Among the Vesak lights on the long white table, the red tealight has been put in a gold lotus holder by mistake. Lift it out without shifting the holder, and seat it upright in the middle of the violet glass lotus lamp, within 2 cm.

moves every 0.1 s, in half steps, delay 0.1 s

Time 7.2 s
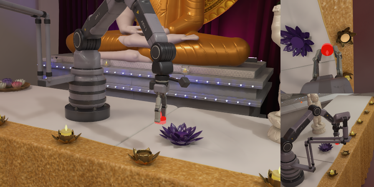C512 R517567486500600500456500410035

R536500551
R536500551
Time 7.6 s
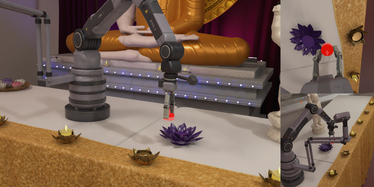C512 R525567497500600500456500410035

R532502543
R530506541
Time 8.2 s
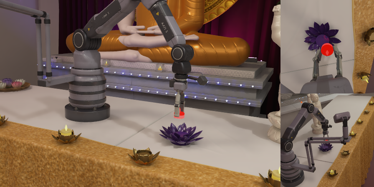C512 R534569510500600500456500410035

R513530515
R506532509
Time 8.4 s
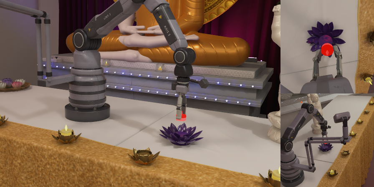C512 R536573513500600500456500410035

R501530504
R500526502
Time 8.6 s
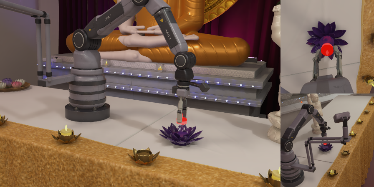C512 R537577514500600500456500410035

R500520502
R500512500
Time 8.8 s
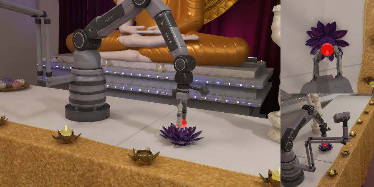C512 R537579514500600500456500410035

R500508500
hold
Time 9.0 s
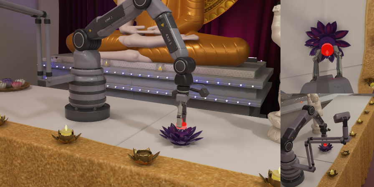C512 R537580514500600500456500410035

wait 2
R500500500
R500502500
R500506500
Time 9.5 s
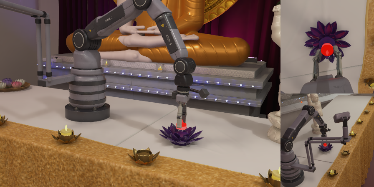C512 R537581514500600500456500410035

R500510498
R500512500
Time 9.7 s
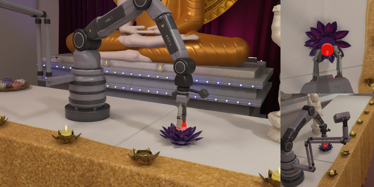C512 R537581514500600500456500410035

R500512500
R500512500
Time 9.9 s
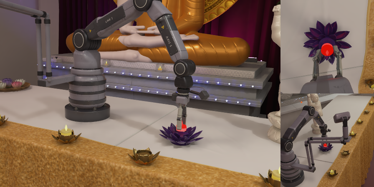C512 R537583514500600500456500410035

R500514500
R502512500
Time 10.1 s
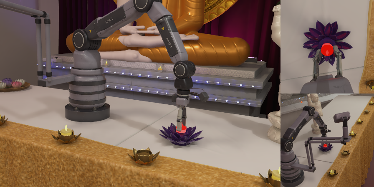C512 R537584514500600500456500410035

R502510498
R500506498
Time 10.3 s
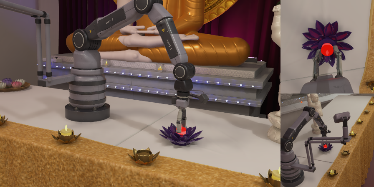C512 R537585514500600500456500410035

R500506500
hold
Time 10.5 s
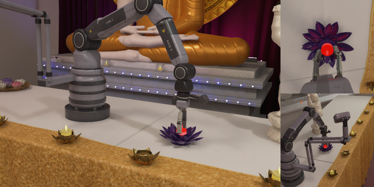C512 R537586514500600500456500410035

hold
R498504500500500500515
R498504500500500500509
R500502500
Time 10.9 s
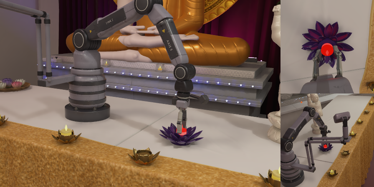C512 R537586514500600500456500410035

hold
hold
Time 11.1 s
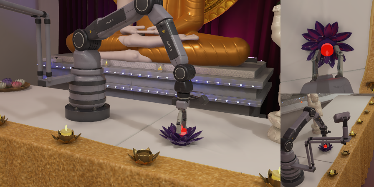C512 R537586514500600500456500410042

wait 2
R498498500
R500496500
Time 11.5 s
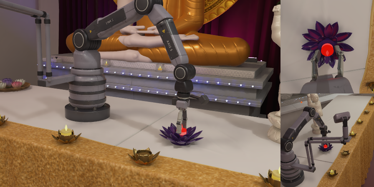C512 R537586514500600500456500410044

R500496500
R500490500
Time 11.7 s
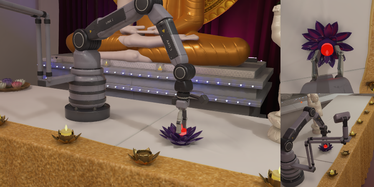C512 R537586514500600500456500410044

R500482500500500500503
R500474500
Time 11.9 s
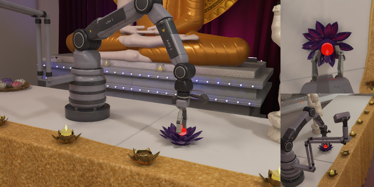C512 R537585514500600500456500410044

R500466500500500500511
R498458502
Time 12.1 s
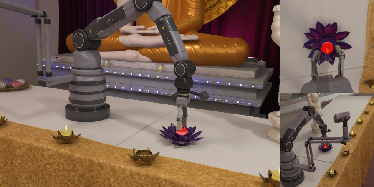C512 R537582514500600500456500410047

R498452502500500500522
R496446501
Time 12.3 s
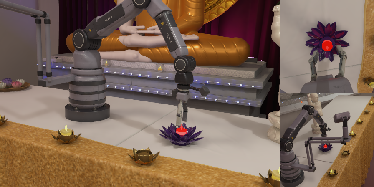C512 R537578514500600500456500410056

R493442503500500500528
R489440504
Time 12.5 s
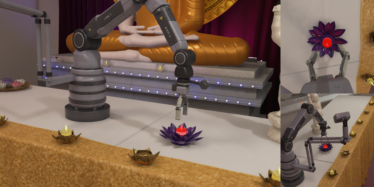C512 R537572514500600500456500410068

R485444503500500500516
R483448503
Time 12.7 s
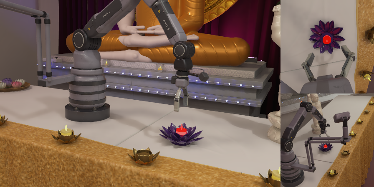C512 R535566515500600500456500410084

R485454503
R489464502
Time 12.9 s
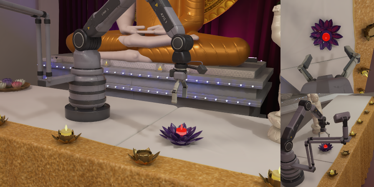C512 R534560515500600500456500410092

R491474502
R496486501
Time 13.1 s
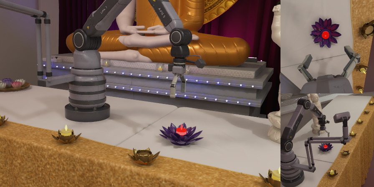C512 R532556515500600500456500410092

hold
hold
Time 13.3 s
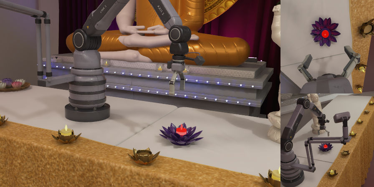C512 R532554515500600500456500410092

R500500500
hold
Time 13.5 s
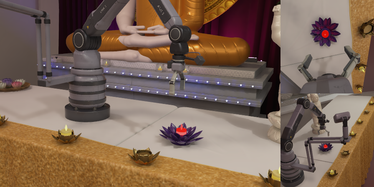C512 R532554515500600500456500410092

hold
hold
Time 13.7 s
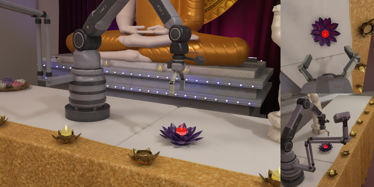C512 R532554515500600500456500410092

hold
hold
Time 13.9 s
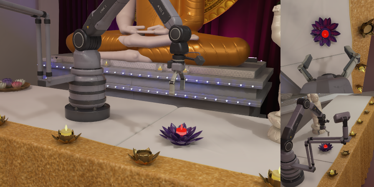C512 R532554515500600500456500410092

hold
hold
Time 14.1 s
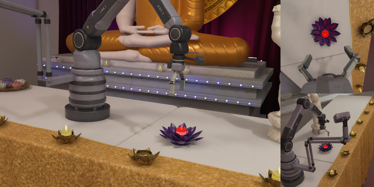C512 R532554515500600500456500410092

done
